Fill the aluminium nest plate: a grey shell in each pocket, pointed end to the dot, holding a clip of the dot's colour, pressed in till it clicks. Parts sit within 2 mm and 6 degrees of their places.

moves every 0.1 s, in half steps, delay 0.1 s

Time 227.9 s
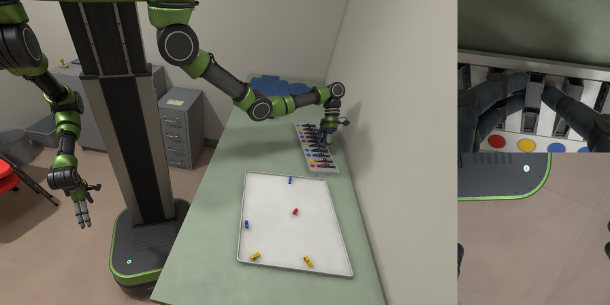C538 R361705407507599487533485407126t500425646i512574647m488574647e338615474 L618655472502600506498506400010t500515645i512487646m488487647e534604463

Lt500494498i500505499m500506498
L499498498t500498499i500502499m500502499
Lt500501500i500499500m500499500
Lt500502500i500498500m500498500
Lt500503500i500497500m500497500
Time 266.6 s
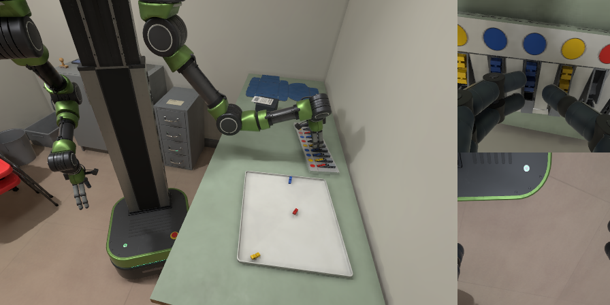C538 R348705430507599487533485407126t500425646i512574647m488574647e326615497 L606650464527596498504501600015t500516646i512485646m488485647e508619458

hold
hold
L498500501502498499500t500494500i500505500m500505500
L496502500
L496508500t500494500m500505500
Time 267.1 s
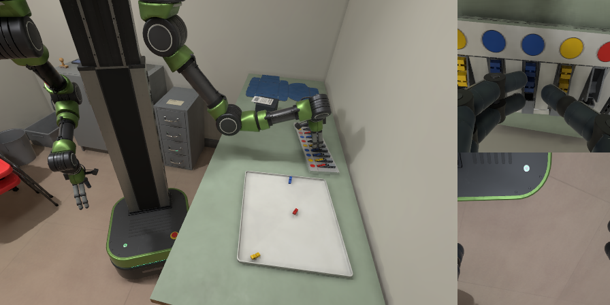C538 R348705430507599487533485407126t500425646i512574647m488574647e326615497 L606650464526596499505500600010t500514646i512487647m488487647e508619458

L497514499500498500500t500494500i500505500m500505500
L498520501t500494500i500505500m500505500
L498522501i500505500m500505500
L498522501t500498500i500501500m500501500
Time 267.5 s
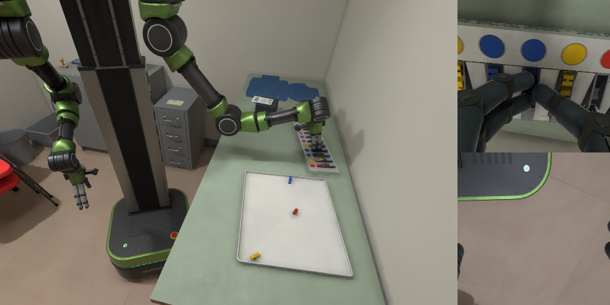C538 R348705430507599487533485407126t500425646i512574647m488574647e326615497 L606653464526597499504500600000t500507646i512492647m488493647e507619458

L498526501t500496498i500503499m500503499
L498526501t500493497i500504499m500504499
L499526503i500503499m500503499
hold
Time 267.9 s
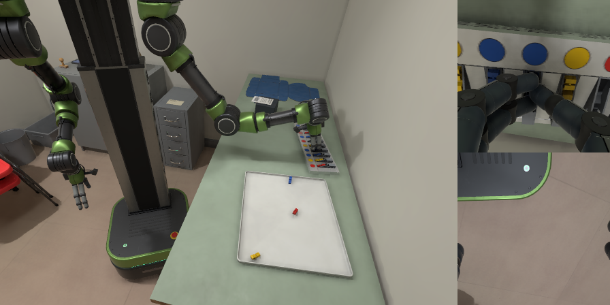C538 R348705430507599487533485407126t500425646i512574647m488574647e325615496 L605654464527596499504500600000t500505645i512496645m488497645e507619458

hold
hold
hold
L501506502t500497498i500501500m500501500
L499484498t500503499i500496501m500496501
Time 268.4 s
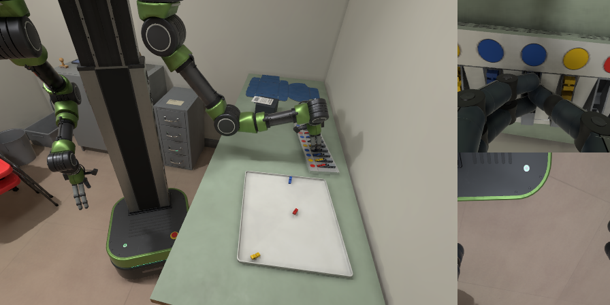C538 R348705430507599487533485407126t500425646i512574647m488574647e325615496 L605654464527596499504500600000t500504645i512496644m488496644e506620458

L490450481499510503500t500510501i500491502m500490502
L479418457499520503500t500512501i500489502m500489502
L462412425499538503500
L448426398498554505500
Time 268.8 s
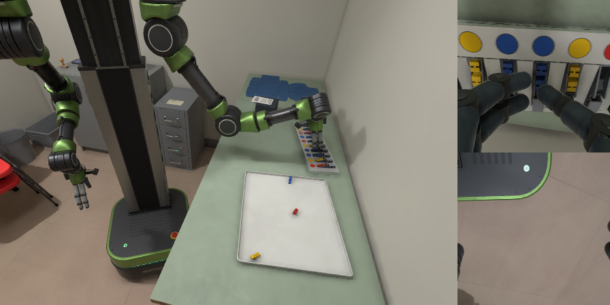C538 R349705430507599487533485407126t500425646i512574647m488574647e325615497 L604646460526597497511500599009t500514645i512488646m488488646e507620457

L442450383499564507500
L441464375499568507500
L440478373499570507500
L437484372499570507500
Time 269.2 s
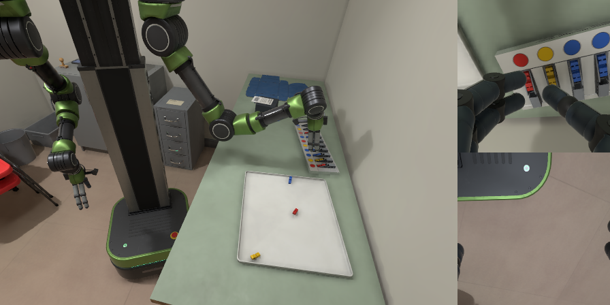C538 R348705430507599487533485407126t500425646i512574647m488574647e325615497 L594638440519597488546502589015t500517646i512485647m488485647e502622452

L437490372499570509500
L436496371501570508500
L438500370501572506500
L439508372501572506500
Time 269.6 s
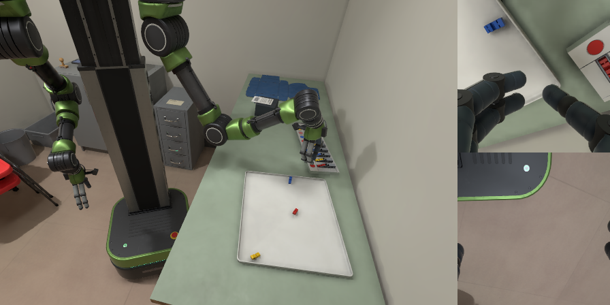C538 R348705430507599487533485407126t500425646i512574647m488574647e325615496 L584636418508598483578504563015t500517646i512485647m488485647e497624447

L440514373501572506500
L440520373503570507500
L440528373503570507500
L441536377504570505500
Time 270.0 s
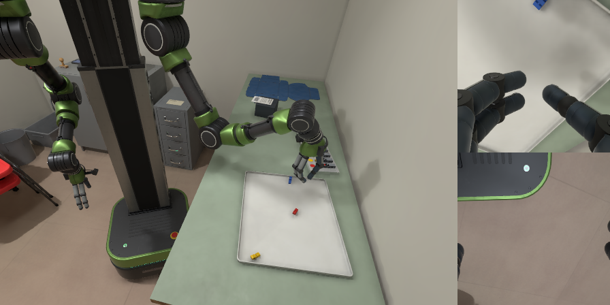C538 R348705430507599487533485407126t500425646i512574647m488574647e325615496 L574639396497599484596507526015t500517646i512485647m488485647e494624441

L447548390504562505500
L454554407503552503500
L468552435501534502500
L481542465498518501500
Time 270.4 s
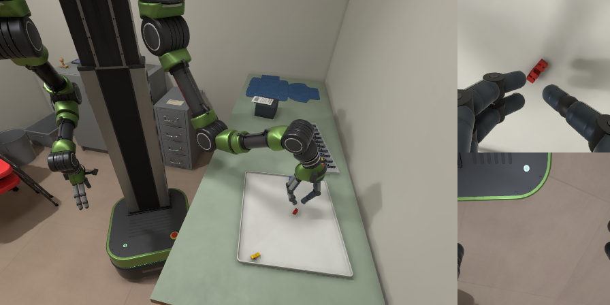C538 R348705430507599487533485407126t500425646i512574647m488574647e325615496 L565647378489599490599510491015t500517646i512485647m488485647e491623435

L492526486
hold
hold
hold
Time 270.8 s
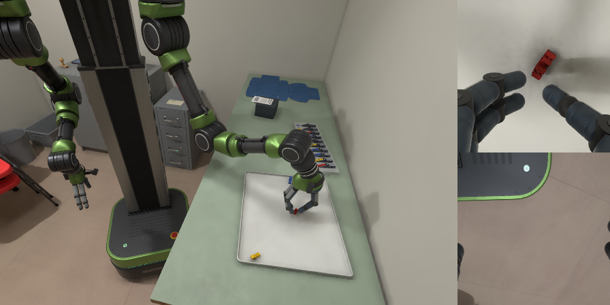C538 R348705430507599487533485407126t500425646i512574647m488574647e325615496 L564652375488599489599510486015t500517646i512485647m488485647e490624434

hold
L499504503
L499512503
L499522503
L498526501
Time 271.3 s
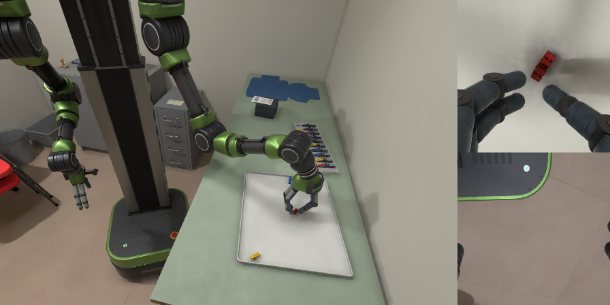C538 R348705430507599487533485407126t500425646i512574647m488574647e325615496 L564653375488599489599510486015t500517646i512485647m488485647e490624435

L496524502
L498520501
L498512501
hold
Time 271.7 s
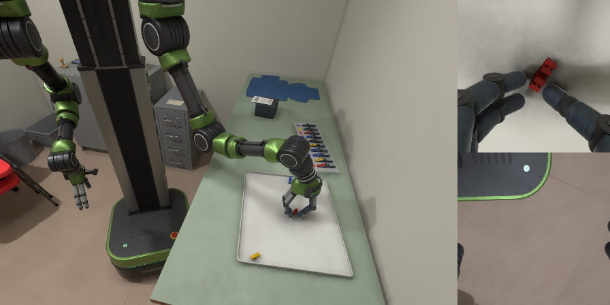C538 R348705430507599487533485407126t500425646i512574647m488574647e325615496 L564658375488599489599510486015t500517645i512485647m488485647e489625435

hold
Lt500496500i500504500m500505500
Li500505500
Lt500496500i500505500m500505500
Lt500496501i500505500m500506500
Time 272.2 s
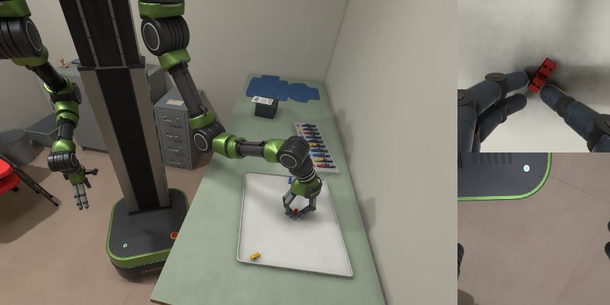C538 R348705430507599487533485407126t500425646i512574647m488574647e325615496 L564658375489599489599510486009t500514645i512487647m488488647e488625435

Lt500496501i500505500m500506500
Lt500501500i500501500m500506500
Lt500498498i500504498m500501499
Lt500495497i500506497m500502498
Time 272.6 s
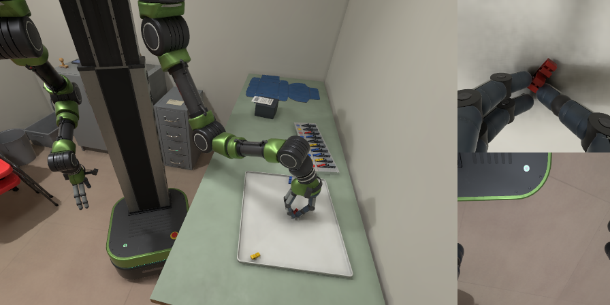C538 R348705430507599487533485407126t500425646i512574647m488574647e325615496 L564658375489599489599509486002t500511646i512489648m488494647e488625435

L498498501t500494497
L498482501t500494498i500506498m500502499
L501462506500498500500
L511436532496484502500
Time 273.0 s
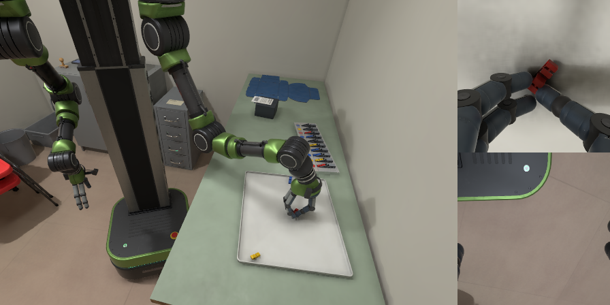C538 R348705430507599487533485407126t500425646i512574647m488574647e325615496 L564658375488599489599510486000t500510644i512490647m488496645e489625435

L525420563493466505500t500496499i500507497
L539424597488446507500
L547436617486432508500
L550452629484424509500
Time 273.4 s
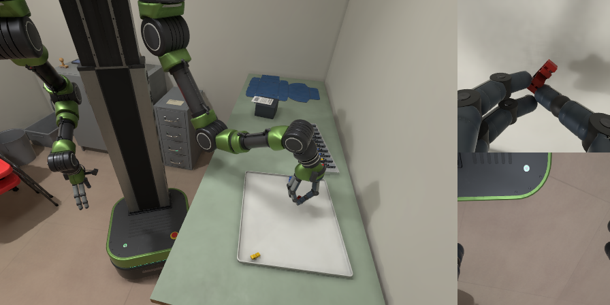C538 R348705430507599487533485407126t500425646i512574647m488574647e325615496 L567646383489598484599512502000t500510645i512490647m488497645e492624437

L551462630483420507500
L550470633483418505500
L550474633481418502500
L551480635480420500500
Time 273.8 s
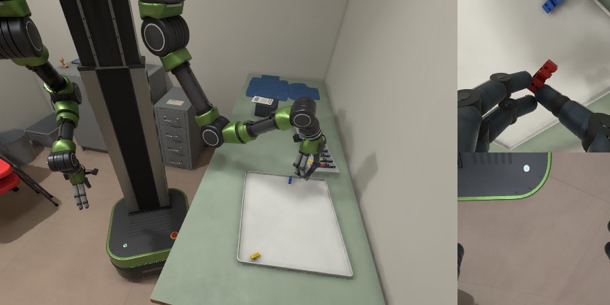C538 R348705430507599487533485407126t500425646i512574647m488574647e325615497 L576639404495595470588518544000t500510645i512490647m488497645e495625445

L553484634481420497500
L553488634483420496500
L553492634482420494500
L551498635483422492500
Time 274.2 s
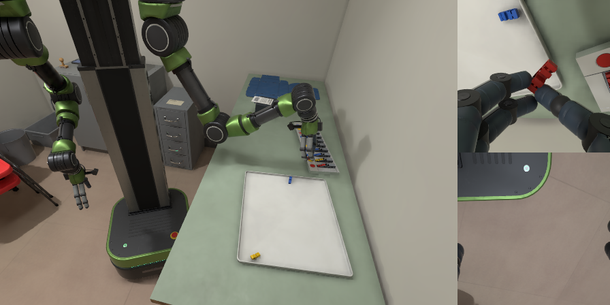C538 R348705430507599487533485407126t500425646i512574647m488574647e325615497 L586636427513591461559525577000t500510645i512490647m488497645e497625454

L551502635485422489500
L550508633486424487500
L550512633487424484500
L553520634489426483500
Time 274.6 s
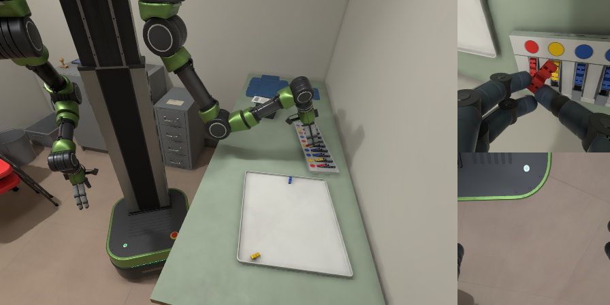C538 R348705430507599487533485407126t500425646i512574647m488574647e325615497 L595636449536586463520532593000t500510645i512490647m488497645e497626461

L551528630489428483500
L546536619491436484500
L539544603494446485500
L526546572498464490500
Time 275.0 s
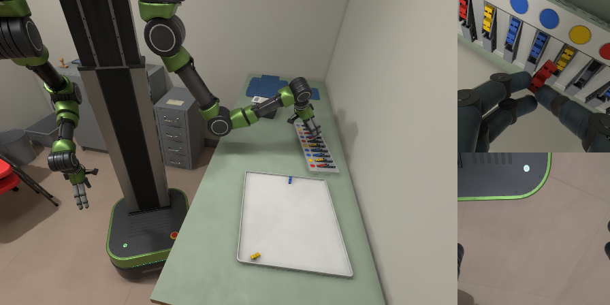C538 R348705430507599487533485407126t500425646i512574647m488574647e325615497 L605641472557579476484538591000t500510645i512490647m488497645e498626467

L515540541
L505526517501492497500
hold
L498502501
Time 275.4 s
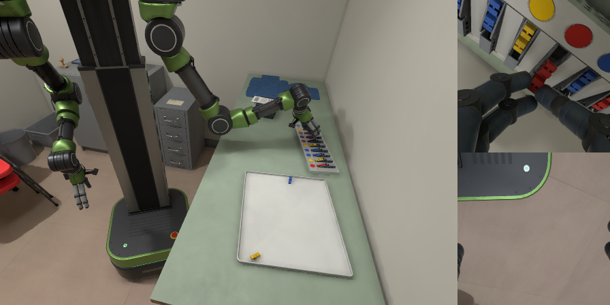C538 R348705430507599487533485407126t500425646i512574647m488574647e326615497 L609648482563576485472540587000t500510645i512490647m488497645e497626469

hold
hold
L499502503482504499500
L499504507469506498500
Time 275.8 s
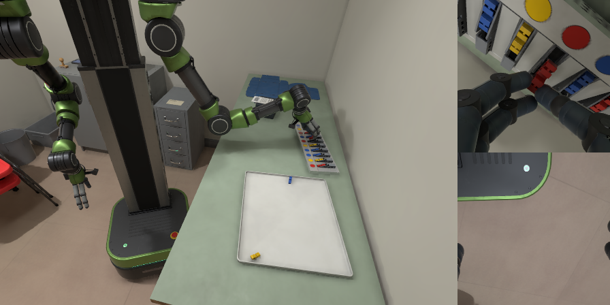C538 R348705430507599487533485407126t500425646i512574647m488574647e326615497 L609649482563576485472540587000t500510645i512490647m488497645e497626469

L497508508469506498500
L498512505
L498514501491504499500
L498512501
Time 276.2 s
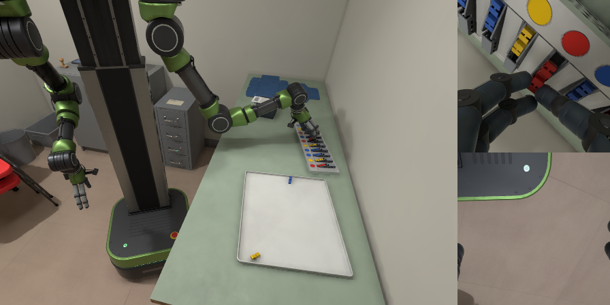C538 R348705430507599486533485407126t500425646i512574647m488574647e326615497 L609650483563572472475553581000t500510645i512490647m488497645e497626472

L498508501497502499500t500497499i500508497
L497504503
L498502505502498499500
L498500505508496499500
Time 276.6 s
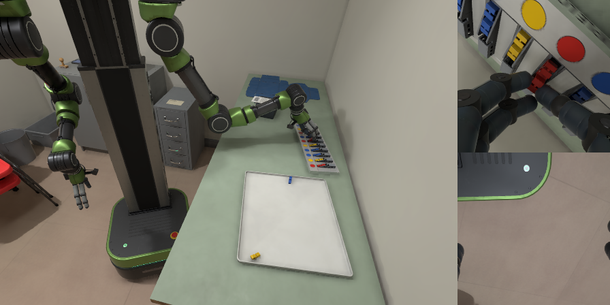C538 R348705430507599487533485407126t500425646i512574647m488574647e326615497 L609652483563572470476555580000t500510645i512490647m488497645e496626472

L497500499518490501500
L499500494526486504500
L502500490528486514500t500498499i500506497m500499500
L507500491523488529500t500499500i500505498m500498501
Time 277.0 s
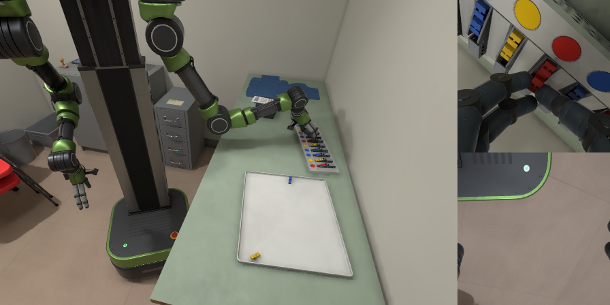C538 R348705430507599487533485407126t500425646i512574647m488574647e326615497 L609653483563575481470546584000t500510645i512490647m488497645e496627471

L510500493517492541500
L509500496508496544500
L506500498503500533500
L502498499502500519500
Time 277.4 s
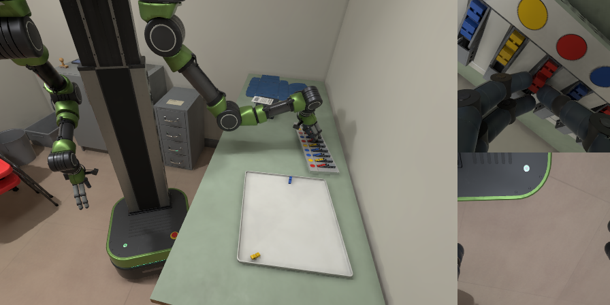C538 R349705430507599487533485407126t500425646i512574647m488574647e325615496 L610653482546588491458530586001t500511646i512490647m488495646e506620468

hold
hold
hold
Lt500498499i500503499
Lt500499500i500501500
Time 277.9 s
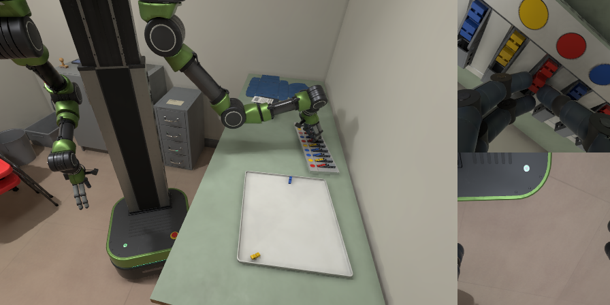C538 R348705430507599487533485407126t500425646i512574647m488574647e326615497 L610653482541591492457528586001t500511646i512490647m488495646e511617468

Lt500501500i500499500m500499500
Lt500503500i500498500m500497500
Lt500504500i500496500m500496500
Lt500505500i500495500m500495500
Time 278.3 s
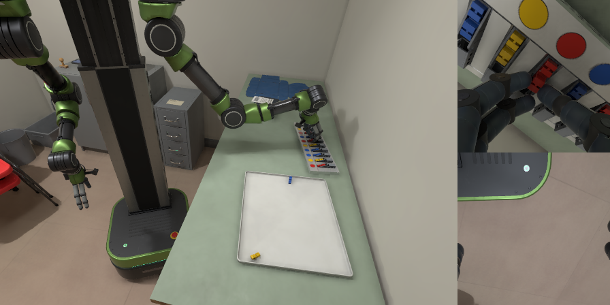C538 R348705430507599487533485407126t500425646i512574647m488574647e326615497 L610653482541591492457528586004t500512646i512489647m488494646e511617468

Lt500503500m500493501
L497498499i500498500m500494501
L497496499500502500500m500495501
L496488500504508500500m500497500
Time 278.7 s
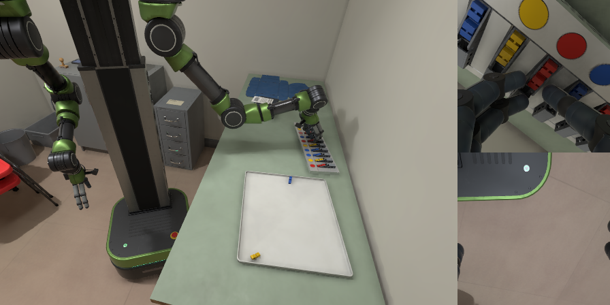C538 R348705430507599487533485407126t500425646i512574647m488574647e326615497 L610653482541591492457528586013t500517646i512484647m488488646e511617468

L496480500509518505500
L491480499517530508500
L489486500522540510500
L487492499524546511500
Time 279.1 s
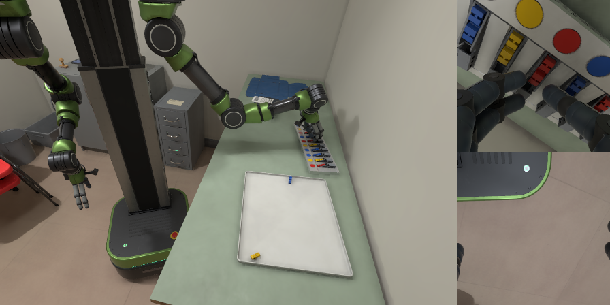C538 R348705430507599487533485407126t500425646i512574647m488574647e326615497 L610651482538592492464523590015t500517646i512484647m488485646e511617468

L487494499524550511500
L487494499525550513500
L487496499524546511500
L491496499518532507500
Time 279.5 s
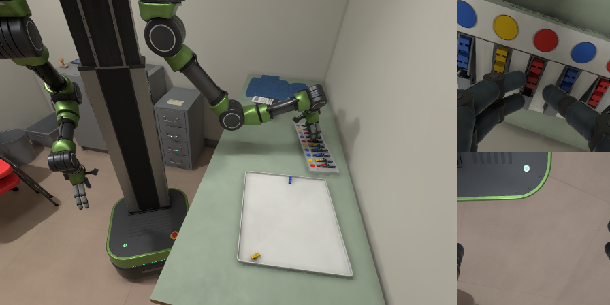C538 R348705430507599487533485407126t500425646i512574647m488574647e326615497 L608650482530595495490508599015t500517646i512484647m488485646e509618466

hold
L497498499503506501500
hold
hold
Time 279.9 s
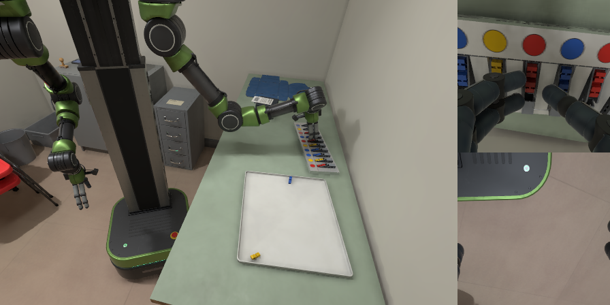C538 R348705430507599487533485407126t500425646i512574647m488574647e326615497 L607650482526597499504500600015t500517646i512484647m488485646e508619465

L498498501
Lt500494500i500506500m500505500
hold
L498504501t500494500i500506500
L498510501t500494500i500506500m500505500
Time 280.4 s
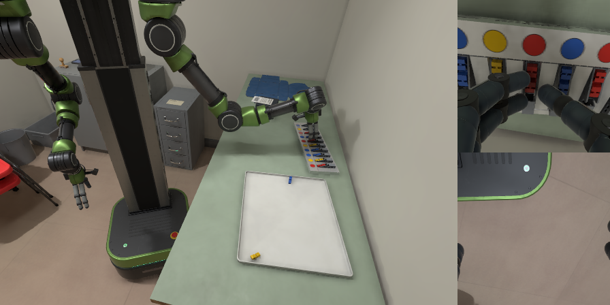C538 R348705430507599487533485407126t500425646i512574647m488574647e326615497 L607650482526597499504500600006t500512646i512489647m488489647e508619465

L498518501t500494500i500506500m500505500
L498522501m500505500
L498524501t500498499i500502499m500501500
L498524501t500495498i500504498m500503499
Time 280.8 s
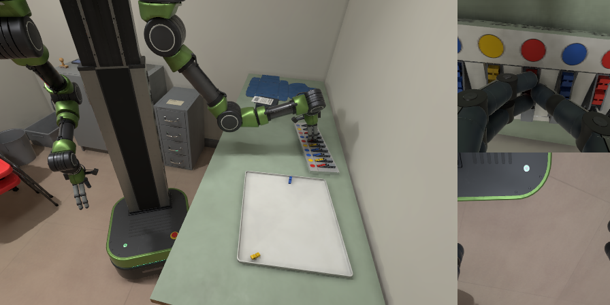C538 R348705430507599487533485407126t500425646i512574647m488574647e326615497 L607653482526596499504500600000t500506646i512495647m488494647e507619465

L498526501t500493497i500505498m500504498
L498526501t500493497i500505499
hold
hold
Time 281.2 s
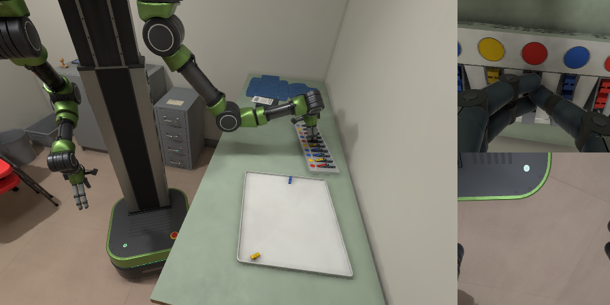C538 R348705430507599487533485407126t500425646i512574647m488574647e325615496 L606654482527596499504500600000t500504645i512498645m488496645e507620465

L501504502i500503500
L497482497501502502500t500499499i500499501m500499501
L485452476501510502500t500506500i500492501m500493501
L468424444501520502500t500511501i500488501m500490501
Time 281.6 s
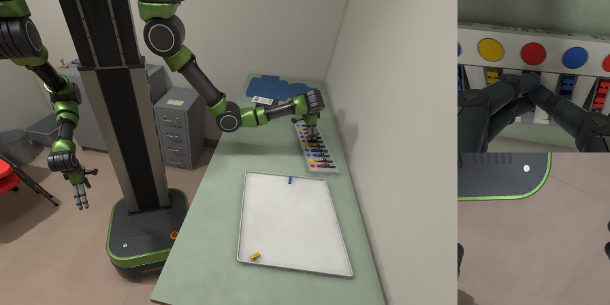C538 R348705430507599487533485407126t500425646i512574647m488574647e325615496 L606653482526596499505500600000t500505645i512496646m488495645e507620465

L446420408499532503500t500511501i500489501m500490501
L431434384497542503500m500494501
L423456370498550505500
L421468366498554505500
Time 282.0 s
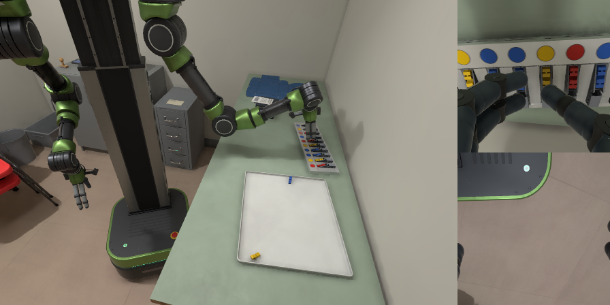C538 R348705430507599487533485407126t500425646i512574647m488574647e326615497 L598641467524597493524501597013t500516646i512485647m488485646e503622461

L420478362498558505500
L420482362498558505500
L419486360500558504500
L419488360500558504500
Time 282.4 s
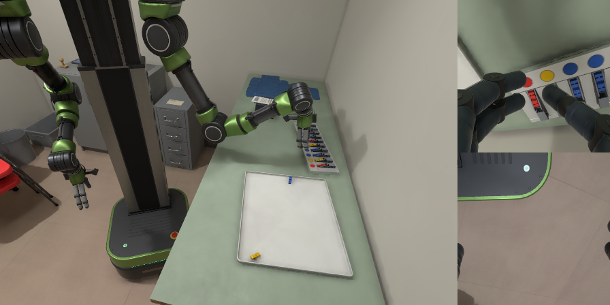C538 R348705430507599487533485407126t500425646i512574647m488574647e325615496 L585637443518597486554502584014t500516646i512485647m488485646e494627455

L419490360501560506500
L419492360501562506500
L420496362501562506500
L422498362500562504500
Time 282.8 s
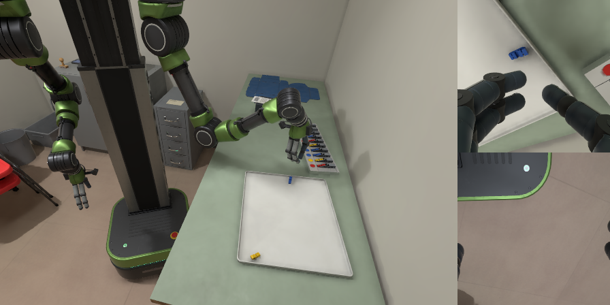C538 R348705430507599487533485407126t500425646i512574647m488574647e325615496 L571636419509598482580503560014t500516646i512485647m488485646e488629450

L422500362500560504500
L420502362502560504500
L420506362502560506500
L420508362502562506500
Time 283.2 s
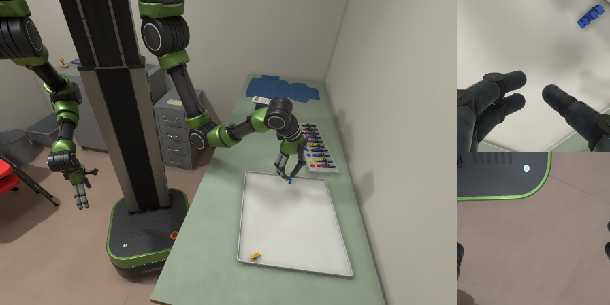C538 R348705430507599487533485407126t500425646i512574647m488574647e325615496 L558636395500598482596505529014t500516646i512485647m488485646e484629443

L422510362502560504500
L422514362502560504500
L422518362502560504500
L420520362502558504500
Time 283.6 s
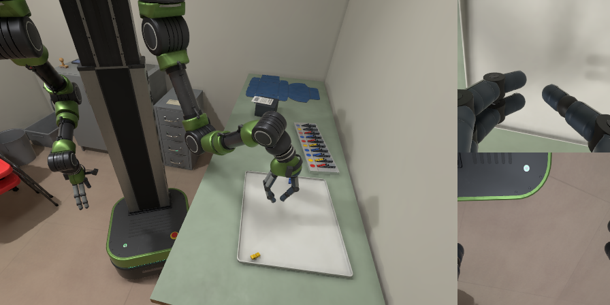C538 R348705430507599487533485407126t500425646i512574647m488574647e325615496 L544639372492599485600507494014t500516646i512485647m488485646e481628436

L420526362503556501500
L423532365503554501500
L428540376503550501500
L439544393501542502500
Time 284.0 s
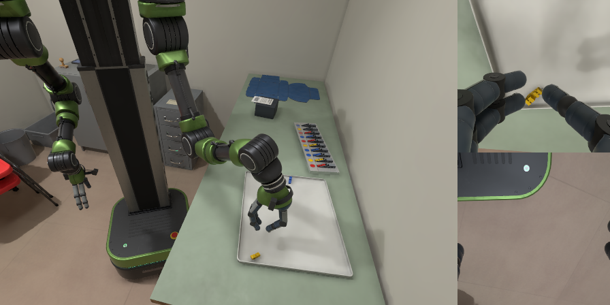C538 R348705430507599487533485407126t500425646i512574647m488574647e325615496 L531644348487599492592509462014t500516646i512485647m488485646e479624426

L457544425500528500500
L473538457498516501500
L488524481
L496512495
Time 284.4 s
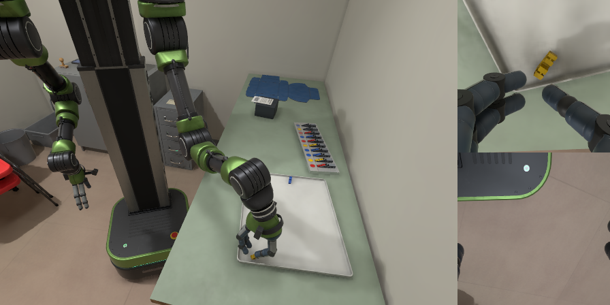C538 R348705430507599487533485407126t500425646i512574647m488574647e325615497 L524651336485599495584510447014t500516646i512485647m488485646e478621419

hold
hold
hold
hold
L491494508501500497500t500508500i500492500m500491500
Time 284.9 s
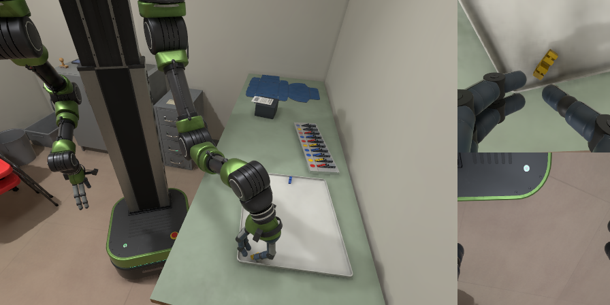C538 R348705430507599487533485407126t500425646i512574647m488574647e325615497 L524652336485599495584510447014t500516646i512485647m488485646e477622420

L482488514503500497500t500516500i500484500m500483500
L472484521507500495500t500523500i500476500m500476500
L465482526508502494500t500526500i500473500m500473500
L460486530508502494500t500527500i500472500m500472500
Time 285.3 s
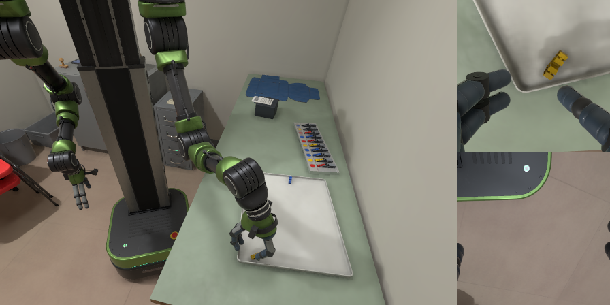C538 R348705430507599487533485407126t500425646i512574647m488574647e325615497 L521650338487599497584509447050t500534646i512467647m488467647e476623420

L459490531509502496500t500527499i500473499m500472499
L459494531509502496500t500527499i500472499m500472499
L460500530509502496500t500516500i500481499
L464502528508502494500t500510500i500489499m500490500
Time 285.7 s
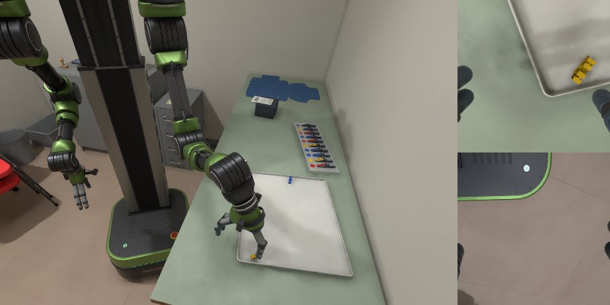C538 R348705430507599487533485407126t500425646i512574647m488574647e325615497 L514649343490599502584510447119t500568646i512432647m488432647e472625423

L471506523t500504500m500497500
L481512517i500499500
L491520508502500499500
L497522503
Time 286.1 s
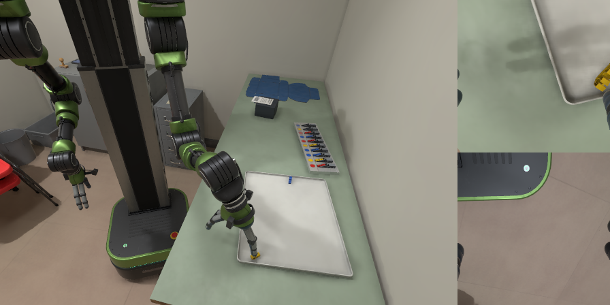C538 R348705430507599487533485407126t500425646i512574647m488574647e325615496 L510650346492600505584509446126t500575646i512426646m488426646e469627426

L499520503
L501512502
L499508503
L503502507
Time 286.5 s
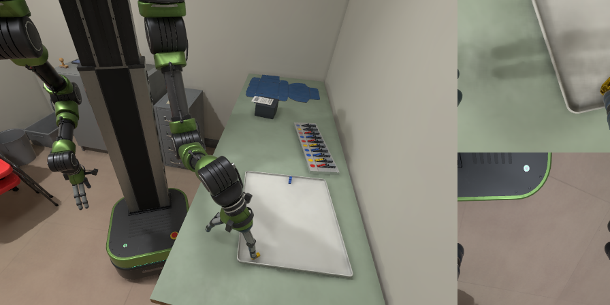C538 R348705430507599487533485407126t500425646i512574647m488574647e325615496 L510654346492600505584510446126t500575646i512426646m488426646e468628427

L505502513
L510500518
L510500518
L506494515
